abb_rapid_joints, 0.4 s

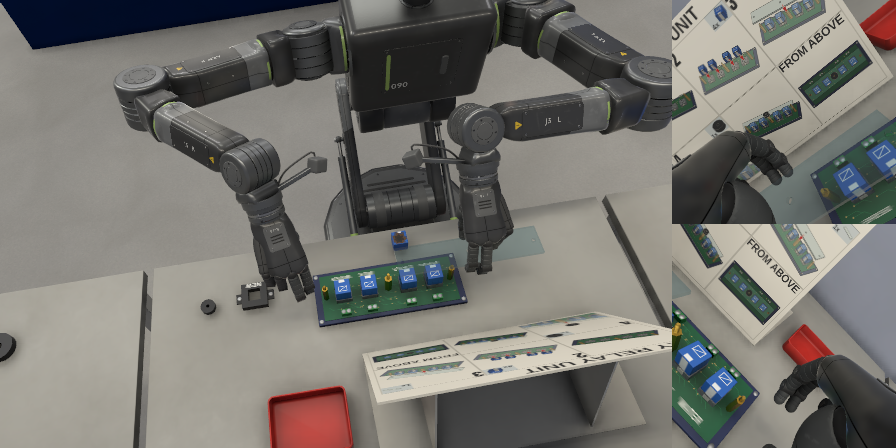R joints 123 71 -101 114 82 -66 33, 505 -305 94, 0 -1 -100, 98 22 0, 39, tips 15 20 124, 24 74 125, 7 74 125, -10 40 66, -21 39 60. L joints 110 19 -86 104 65 -93 85, 509 -4 97, 0 1 -100, -100 -1 0, 49, tips 15 -14 124, 24 -78 125, 6 -78 126, -10 -43 56, -22 -41 51. Torso joints 188. Base. Camera 940 -235 923, -54 1 -84, 14 99 -8
T_ROB_R: MoveAbsJ [122.9,71.1,-101.3,113.6,81.8,-65.7,32.7], vmax, fine, tool0;
T_ROB_R: g_MoveTo 39.0;
T_ROB_R: Set_thumb [15.1,19.6,124.1];
T_ROB_R: Set_index [23.7,73.6,125.0];
T_ROB_R: Set_middle [6.5,73.5,124.8];
T_ROB_R: Set_ring [-10.1,40.1,65.9];
T_ROB_R: Set_little [-21.3,38.7,60.0];
T_ROB_L: MoveAbsJ [109.9,18.7,-85.5,104.3,64.9,-92.6,84.6], vmax, fine, tool0;
T_ROB_L: g_MoveTo 48.6;
T_ROB_L: Set_thumb [15.3,-14.2,124.3];
T_ROB_L: Set_index [23.9,-77.6,125.2];
T_ROB_L: Set_middle [6.5,-77.9,125.6];
T_ROB_L: Set_ring [-10.0,-42.7,55.9];
T_ROB_L: Set_little [-21.7,-41.4,50.7];
Set_torso [188.4];
Set_base [0.0,0.0,0.0];

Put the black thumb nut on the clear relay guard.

T_ROB_R: MoveAbsJ [120.2,80.0,-98.7,98.5,101.7,-65.5,-10.9], vmax, fine, tool0;
T_ROB_R: g_MoveTo 39.3;
T_ROB_R: Set_thumb [15.2,19.5,123.8];
T_ROB_R: Set_middle [6.5,73.6,124.8];
T_ROB_R: Set_ring [-10.2,40.1,65.3];
T_ROB_R: Set_little [-21.0,38.6,60.0];
T_ROB_L: MoveAbsJ [110.5,1.9,-86.6,89.0,64.4,-92.8,86.8], vmax, fine, tool0;
T_ROB_L: g_MoveTo 33.6;
T_ROB_L: Set_thumb [17.2,-37.3,120.2];
T_ROB_L: Set_index [22.4,-66.4,123.5];
T_ROB_L: Set_middle [6.8,-67.2,123.5];
T_ROB_L: Set_ring [-10.1,-43.0,55.8];
T_ROB_L: Set_little [-21.4,-41.4,50.7];
